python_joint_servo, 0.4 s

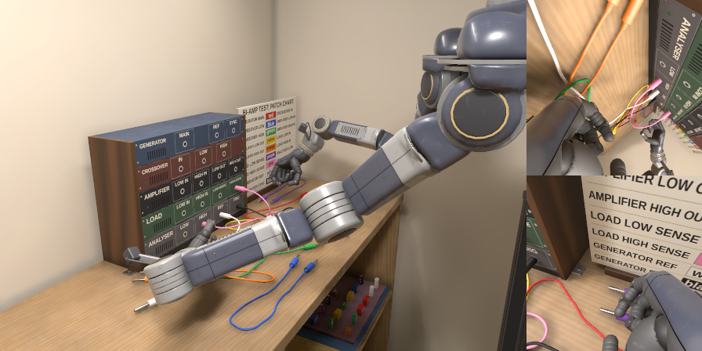R joints 72 49 -55 63 71 -71 -4, 521 -437 881, -2 53 -85, 97 -20 -15, 12, tips 17 28 107, 17 66 108, 6 44 75, -10 40 66, -21 39 60. L joints -16 49 74 45 18 -112 56, 551 53 933, -6 -91 41, -13 42 90, 11, tips 18 -28 106, 17 -66 108, 7 -43 75, -10 -40 66, -21 -39 59. Torso joints 614. Base. Camera 198 837 1311, 28 -92 -28, -96 -29 -1
right.servo_j([1.250, 0.852, -0.968, 1.098, 1.233, -1.233, -0.075])
right.gripper.move(0.012)
right.move_thumb(0.017, 0.028, 0.107)
right.move_index(0.017, 0.066, 0.108)
right.move_middle(0.006, 0.044, 0.075)
right.move_ring(-0.010, 0.040, 0.066)
right.move_little(-0.021, 0.039, 0.060)
left.servo_j([-0.273, 0.851, 1.288, 0.785, 0.322, -1.950, 0.972])
left.gripper.move(0.011)
left.move_thumb(0.018, -0.028, 0.106)
left.move_index(0.017, -0.066, 0.108)
left.move_middle(0.007, -0.043, 0.075)
left.move_ring(-0.010, -0.040, 0.066)
left.move_little(-0.021, -0.039, 0.059)
torso.move(0.614)
base.move(0.000, 0.000, 0.000)

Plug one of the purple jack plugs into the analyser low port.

right.servo_j([1.196, 0.900, -0.911, 0.879, 1.310, -1.082, -0.359])
left.servo_j([-0.273, 0.851, 1.288, 0.786, 0.323, -1.952, 0.971])
left.gripper.move(0.012)
left.move_thumb(0.018, -0.028, 0.107)
left.move_little(-0.021, -0.040, 0.059)
